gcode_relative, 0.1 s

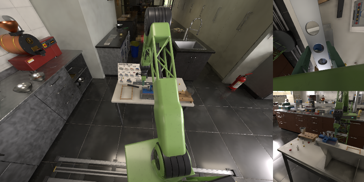R 821 -61 199, 0 0 -100, 97 -24 0, 47. Base. Camera 19 179 938, 68 -13 -72, -19 -98 0

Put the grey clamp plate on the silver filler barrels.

G91 G1 X-9.5 Y-20.9 Z2.9 A0.0 B0.0 C0.0 S34.0
